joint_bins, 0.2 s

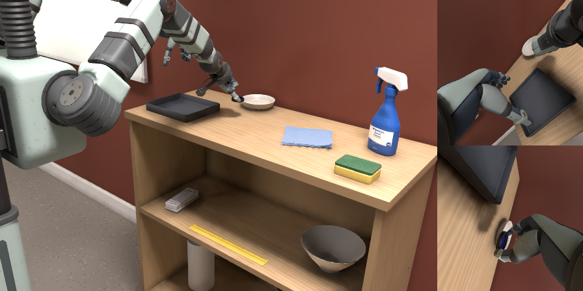R joints 135 -7 6 87 -2 6 -54, 677 -116 950, 51 -38 -77, 62 78 2, 25, tips 13 13 104, 12 63 106, 6 37 56, -8 35 50. L joints 155 -6 31 90 28 -28 7, 561 36 1065, 0 0 -100, -100 0 0, 81, tips 13 10 103, 18 -89 104, 3 -89 105, -11 -90 102. Torso joints 653. Camera -395 -964 1361, 70 60 -39, 65 -76 1

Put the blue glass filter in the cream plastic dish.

97 129 124 70 122 101 123 31 128 130 128 128 127 128 128 128 127 128 128 127 128 128 128 128 128 128 128 255 128 128 128 128 128 128 128 128 128 128 128 128 128
